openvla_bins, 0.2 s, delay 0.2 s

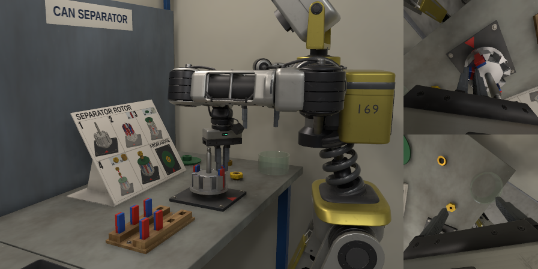R 216 -37 1505, 0 98 19, 97 -5 24, 110. L 62 100 1252, 0 98 20, -96 6 -28, 11. Base. Camera 1248, 0 -98 -19

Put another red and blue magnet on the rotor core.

128 128 128 128 128 128 255 128 128 128 128 129 128 54 128 128 128
